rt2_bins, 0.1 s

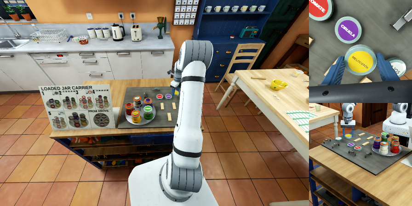R 598 -234 84, 0 0 -100, 51 -86 0, 57. Camera 1 126 686, 65 -20 -73, -29 -96 0

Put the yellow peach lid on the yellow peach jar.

0 124 141 133 128 128 128 138
